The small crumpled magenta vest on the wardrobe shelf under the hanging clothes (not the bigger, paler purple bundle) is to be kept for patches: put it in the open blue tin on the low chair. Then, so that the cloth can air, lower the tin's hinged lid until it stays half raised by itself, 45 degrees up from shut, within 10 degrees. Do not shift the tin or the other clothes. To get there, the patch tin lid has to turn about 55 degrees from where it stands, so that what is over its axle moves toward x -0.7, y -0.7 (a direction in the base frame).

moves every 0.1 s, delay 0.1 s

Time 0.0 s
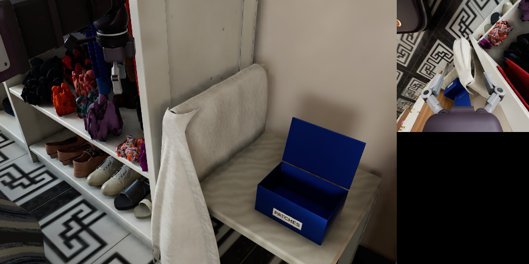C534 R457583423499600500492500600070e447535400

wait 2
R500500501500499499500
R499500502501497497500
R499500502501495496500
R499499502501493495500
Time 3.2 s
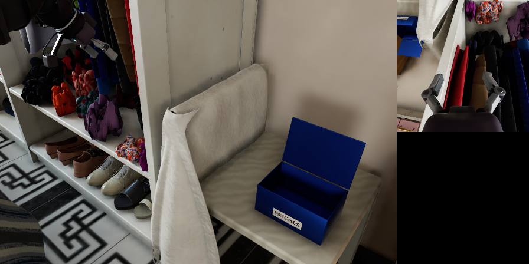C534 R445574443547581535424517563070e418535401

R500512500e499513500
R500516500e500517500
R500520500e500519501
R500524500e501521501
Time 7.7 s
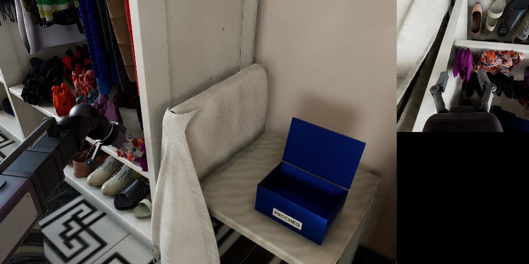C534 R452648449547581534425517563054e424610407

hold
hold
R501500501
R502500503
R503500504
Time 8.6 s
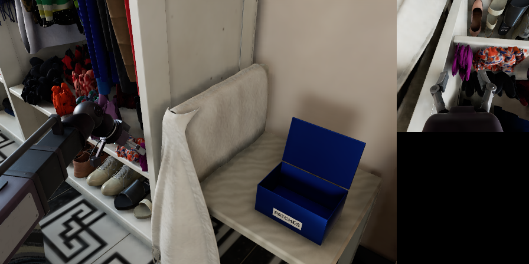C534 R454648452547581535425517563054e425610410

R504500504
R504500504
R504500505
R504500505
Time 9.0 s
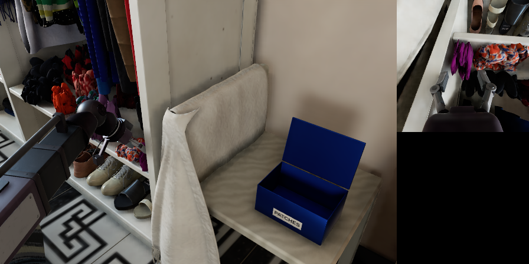C534 R456648454547581535425517563054e427610411

R504500504
R504500504
R504500504
R504500504
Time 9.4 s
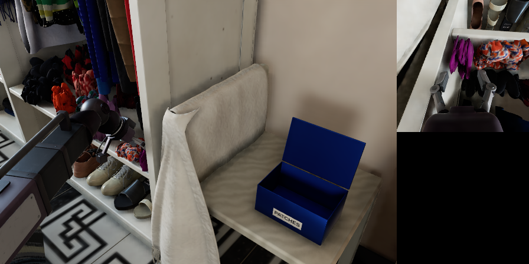C534 R457648456547581535425517563054e428610414

R504500504
R504500504
R504500504
R504500504
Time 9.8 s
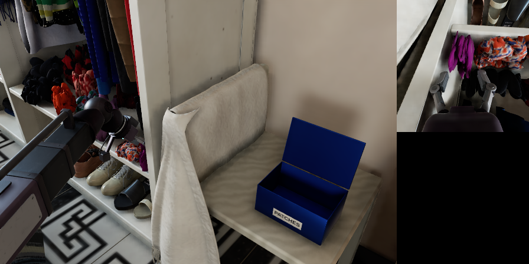C534 R459648457547581534425517563054e430610415

R504500504
hold
hold
hold
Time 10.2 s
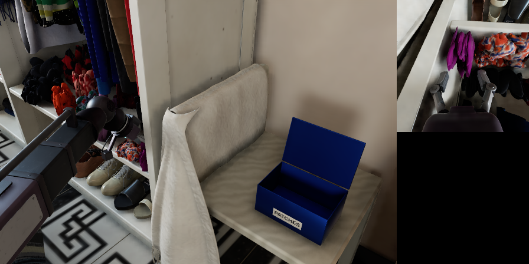C534 R460648459547581534425517563054e431610417

hold
R500501500
hold
R500502500
R501503500
R501504500
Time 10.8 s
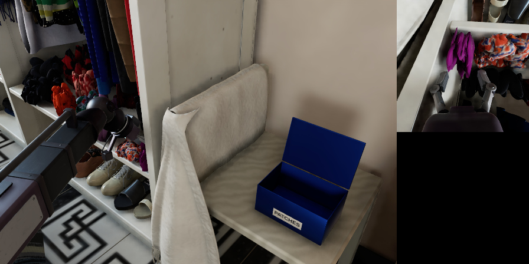C534 R460649459547581535425517563054e431610417

R500503500
R500504500
R500504500
R500505500
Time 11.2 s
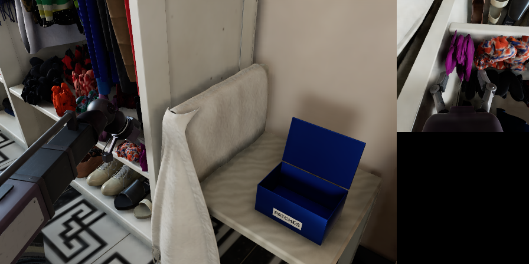C534 R460651459547581535425517563054e431612417

R500505500
R500505500
R500504500
R500504500
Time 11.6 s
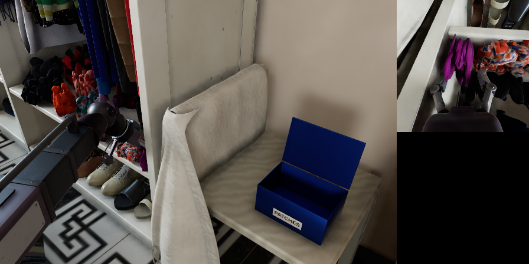C534 R460653459547581535425517563054e431614417

R500504500
R501504500
R501504500
R500503500
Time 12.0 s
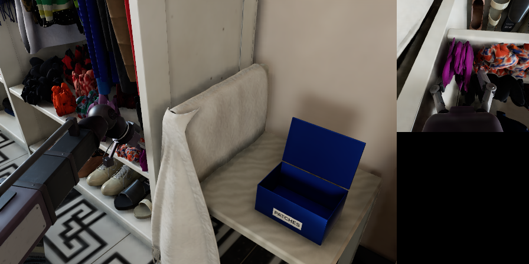C534 R460655459547581535425517563054e431616417

R500503500
hold
hold
R500500500
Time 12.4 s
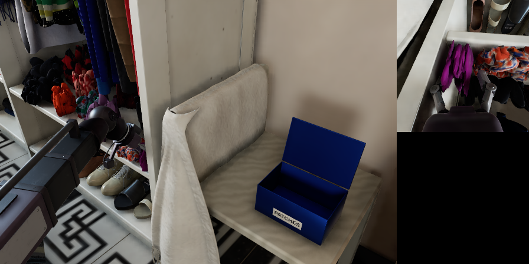C534 R460656459547581535425517563054e431617417

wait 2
R501500499500500501494
R502501498500500501488
R503500498500500500500
R502500498500500500493
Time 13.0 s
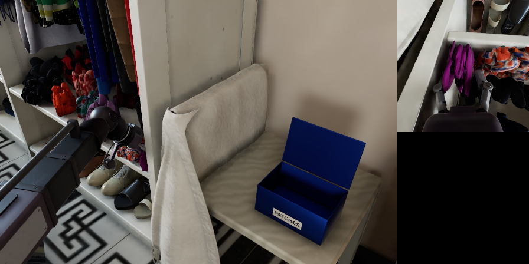C534 R460656458547581535424516563041e431617417

R502500498
R501500499500500500493
hold
R501500500500500500490
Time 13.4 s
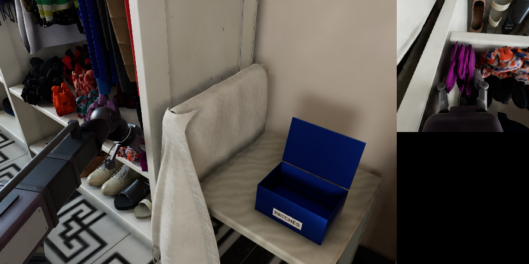C534 R461656458547581535424516563036e432617416

R501500500500500500490
R501500500500500500490
R501501500500500500490
R501500501500500500490
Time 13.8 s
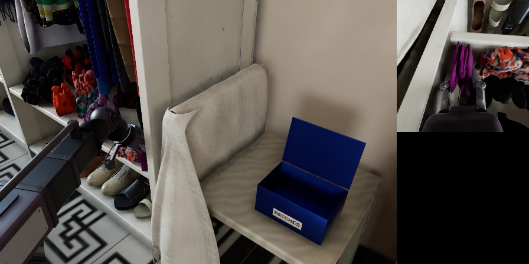C534 R461656457547581535424516563029e432617416

R501500501500500500490
R501501501500500500490
R501501501500500500490
R501501501500500500490
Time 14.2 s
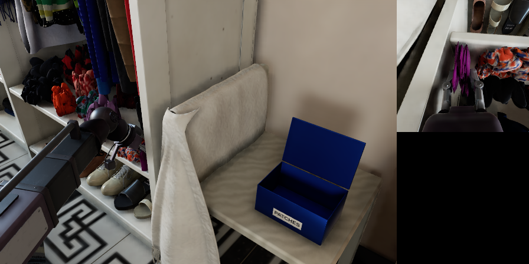C534 R461656457547581535424517563023e432617416

R501500501500500500490
R501496501500500500490e501495501
R501488501500500501490e501487500
R501481500e501481500
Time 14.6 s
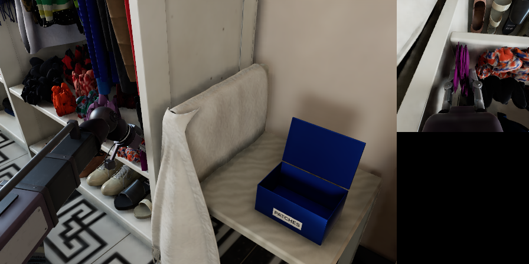C534 R461655458547581534424517563020e432617416

R500482500e500482500
R500488500
hold
R500500500
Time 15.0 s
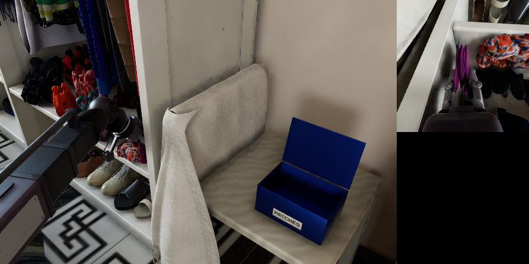C534 R461649458547582534424517563019e432609416

hold
hold
R497500497
R493500493
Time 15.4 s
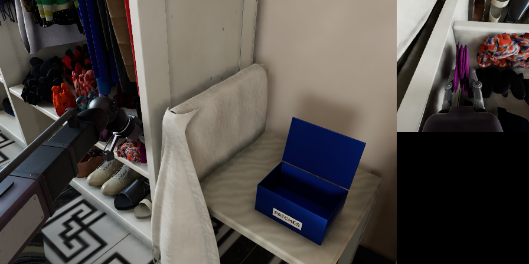C534 R461648457547582534424517563019e432609416

R487500489
R482500485
R478500480
R476500476
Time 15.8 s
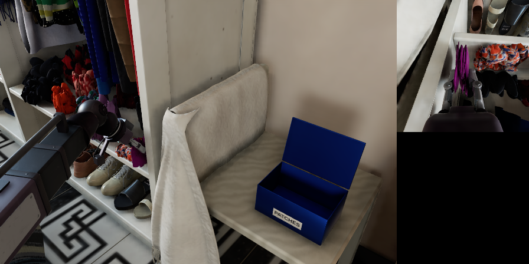C534 R454648452547582534424517563019e427609411

R476500475
R476500476
R479500479
R481501481
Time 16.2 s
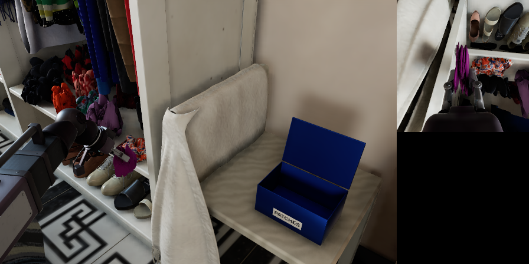C534 R444648441547581535424517563019e418609400

R486501486
R491500491
R496500496
hold
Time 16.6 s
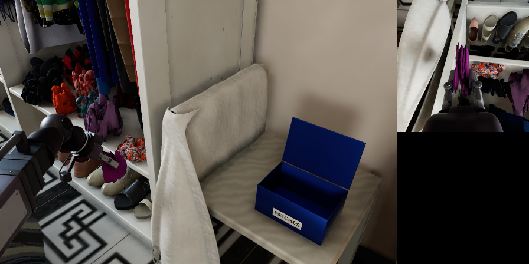C534 R438649436547581534424517563019e413610394

hold
R500499500
R500496500
R500489500e499490499
R500482500e499483500
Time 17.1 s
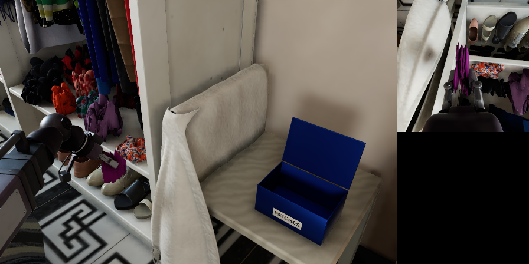C534 R438648436547582534424517563019e413609394

R500476500e499479499
R500472500e498478498
R500470500e497478497
R500473500e499478499
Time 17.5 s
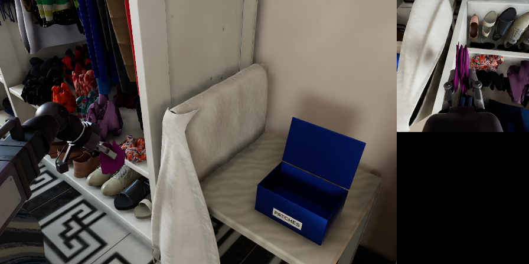C534 R438639436547581535424517563019e412600393

R501474500e500478499
R501474500e500478499
R500474500e499479499
R500474500e499479499
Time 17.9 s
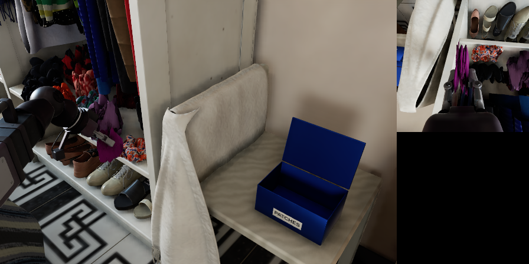C534 R438629436548580535425517563019e412590393

R500474500e499479499
R500478500e501479500
R500486500e501484501
R500494500
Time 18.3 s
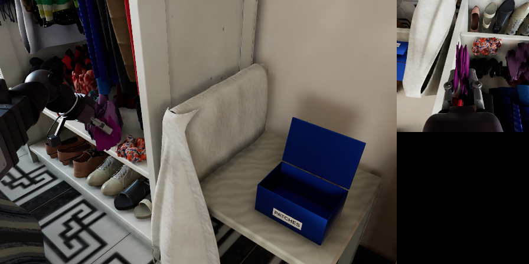C534 R438619436547581535424517563019e412580393

hold
hold
R503501495501502500500
R507501490501505501500
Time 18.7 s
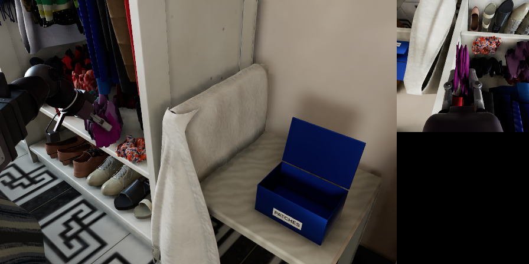C534 R438618436547582534424517563019e413578394

R509500486501506501500
R510500484500507502500
R511501481500508502500
R513501480501510502500
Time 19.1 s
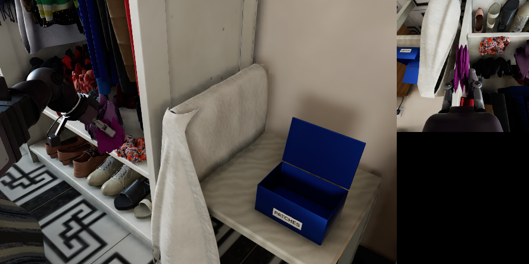C534 R443618429548582531431514571019e415579390

R514501479501511503500
R515502478501511503500
R517502476501512503500
R519502475501514503500
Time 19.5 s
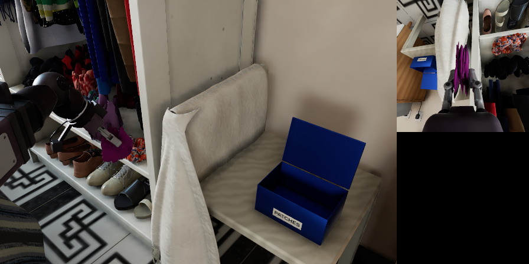C534 R449619419549584524443510581019e419579384

R520502476501514503500
R521503477501514503500
R522503478502516504500
R523503479502517504500
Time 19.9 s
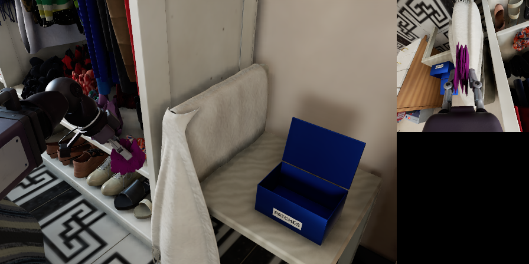C534 R458620408549586515462506592019e426579378

R525502479501517504500
R527502479501517504500
R531502481501514503500
R535502481501512503500
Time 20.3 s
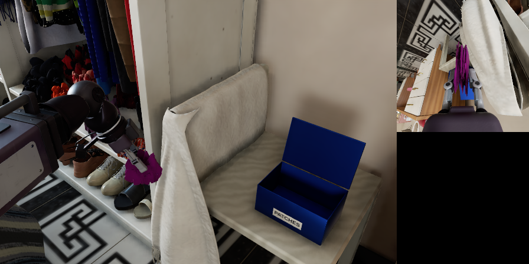C534 R470621399546589505486502599019e436579374

R537502480501511503500
R538502479501510502500
R538502478501511502500
R537501478501511502500
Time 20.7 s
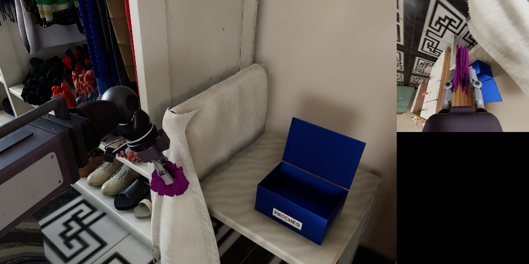C534 R487622390542591500502499600019e451579370

R536501483501511502500
R536502488501511502500
R539502493501511502500
R542501496501510502500
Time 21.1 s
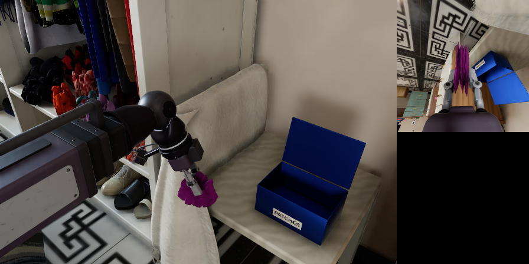C534 R503623383538592495519498598019e466579367

R544501500501510503500
R544501503501511503500
R544501504500511502500
R541501505500510502500
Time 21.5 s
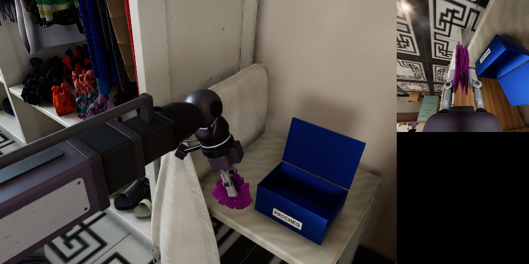C534 R522624383533594490535498594019e486579370

R537501508501510502500
R532501510501510502500
R528501513501509502500
R526501515501509502500
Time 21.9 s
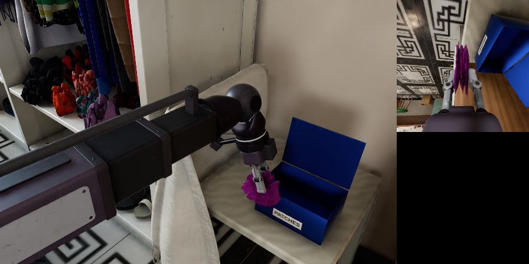C534 R538625387528595487549498587019e503579377

R524501515501509502500
R524501514501508502500
R523501514501508502500
R522501515501507502500
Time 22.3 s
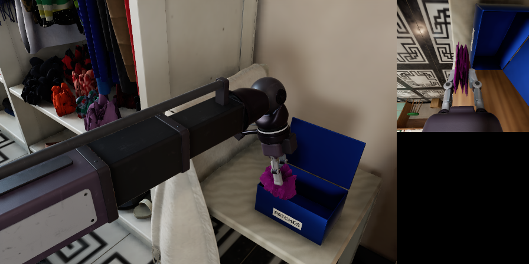C534 R548625394523596485560499580019e516579384

R522501516501505501500
R522500516
R520500515
R519500514
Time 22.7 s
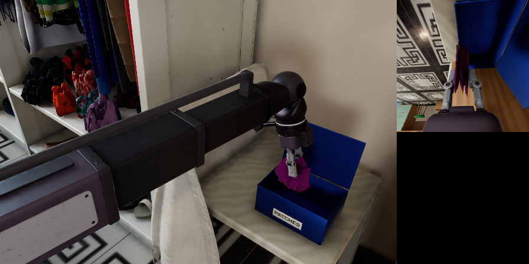C534 R557625400520597484565499576019e528579392

R518500513
R515500511
R512500509
R510500508
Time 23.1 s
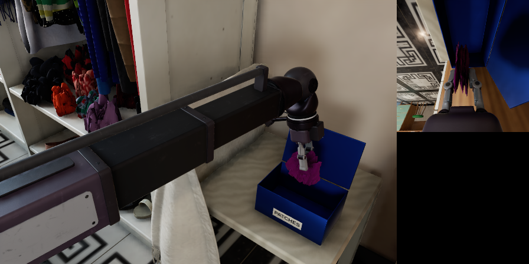C534 R565625406520597484565499576019e535579398

R506500505
hold
hold
hold
hold
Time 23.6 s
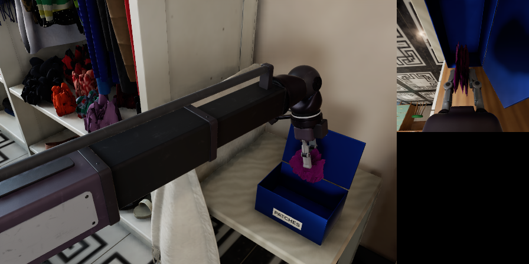C534 R567625408520597484565499576019e538579400

R500502500
R500508500e501508500
R500515500e501515500
R500522500e501520500
R500527500e502522499
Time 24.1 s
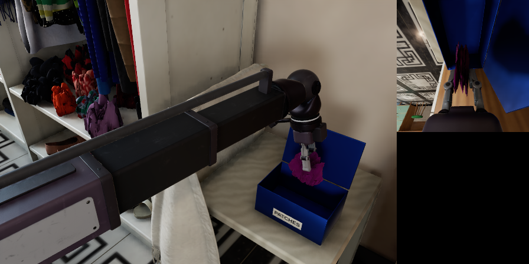C534 R567628408520597484565499576019e538582400

R500529500e502522499
R500528500e502522499
R500528500e501521500
R500527500e501522500
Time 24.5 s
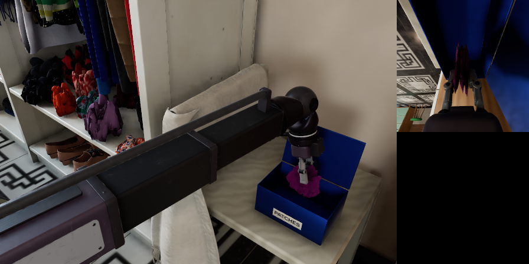C534 R567638408520597485565499576019e538592399

R500527500e500522500
R500523500e500522501
R500516500e499516501
hold
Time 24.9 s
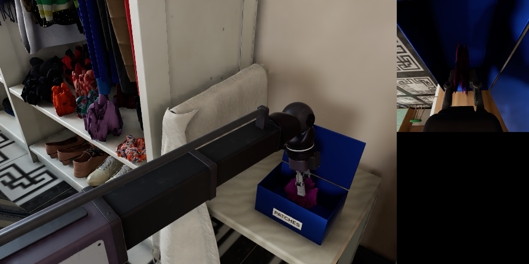C534 R567649407520597485565499576019e538602400

hold
hold
hold
hold
hold
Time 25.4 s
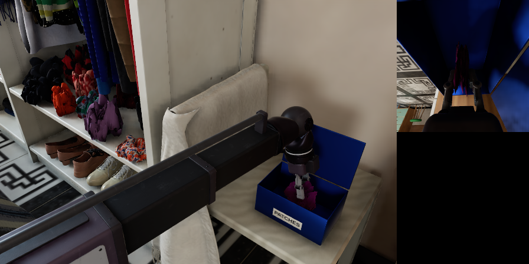C534 R567650408520597484565499576019e538604400

R500501500
R500502500
R500502500
R500503500
R500504500
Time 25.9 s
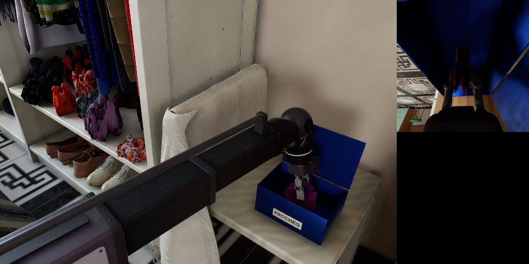C534 R567651408520597484565499576019e538604400

R500504500
R500504500
R500504500
R500505500
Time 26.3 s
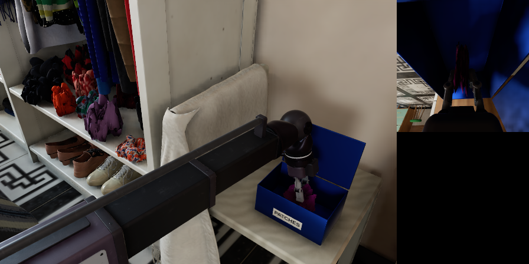C534 R567653408520597484565499576019e538606400

R500504500
R500504500
R500504500
R500500500
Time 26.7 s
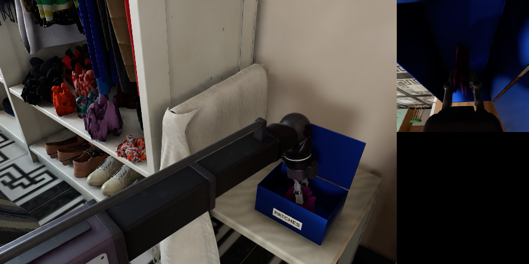C534 R567655408521597484565498576019e538608400

hold
hold
hold
hold
R500500500500500500539
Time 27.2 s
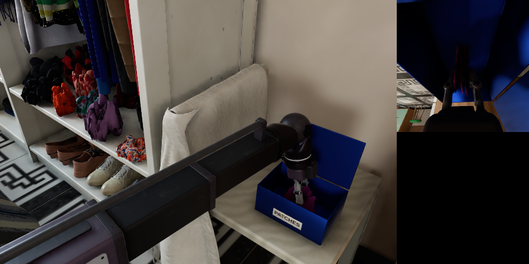C534 R567655407520597484565499576019e538608400

hold
hold
hold
hold
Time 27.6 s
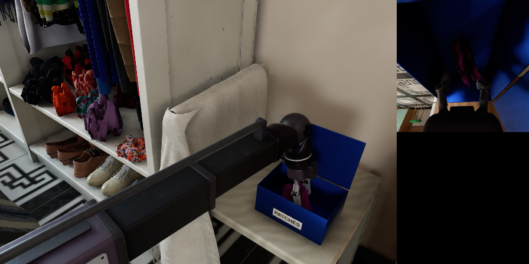C534 R567655407520597484565499576049e538608400

hold
hold
hold
R500499500
R500495500e500495500
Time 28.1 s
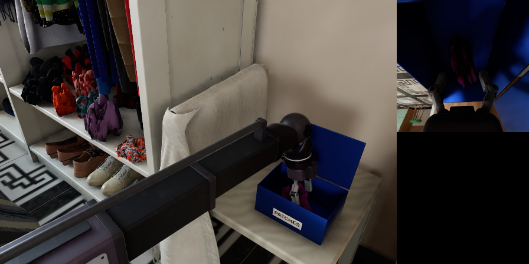C534 R567655407520597484565499576058e538608400

R500488500e500488500
R500481500e500482500
R500475500e499479501
R500470500e498478502
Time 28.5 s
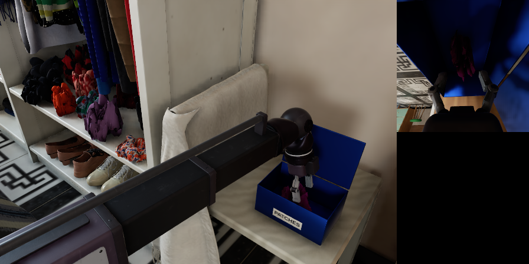C534 R567650408520597484565499576058e538603400

R500472500e499478501
R500473500e500479500
R500473500e500479500
R500473500e500479500
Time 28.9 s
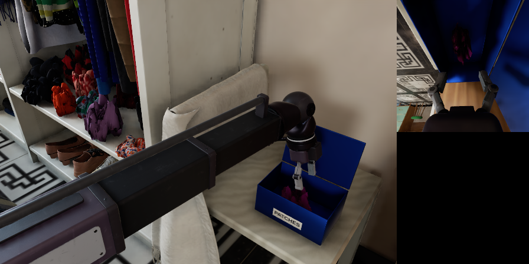C534 R567640408521596484565499576058e538593400

R500472500e500478500
R500472500e500478500
R500474500e500478500
R500478500e501478499
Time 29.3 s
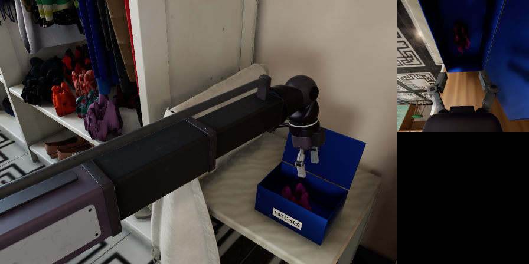C534 R567630408521596484565499576058e538583400

R500486500
hold
hold
hold
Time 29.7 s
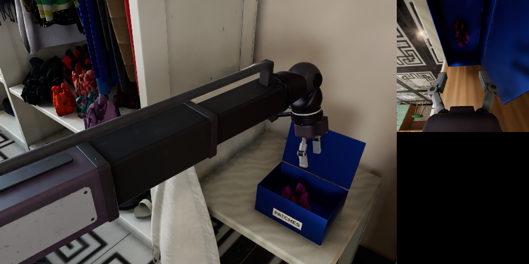C534 R567624408520597484565499576058e538577400

hold
R501498500498500498487
R501496501496499496472
R503494503493499493500
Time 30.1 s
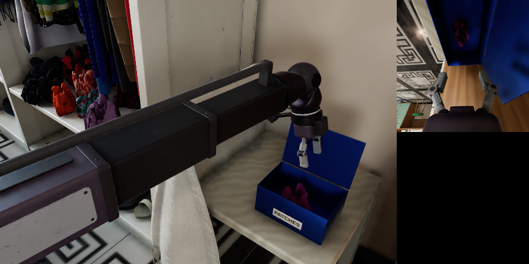C534 R567623408522596482565499576055e538577400

R505492504491500490465
R506491506491500489500
R507488508490500488478
R510486509490500488500
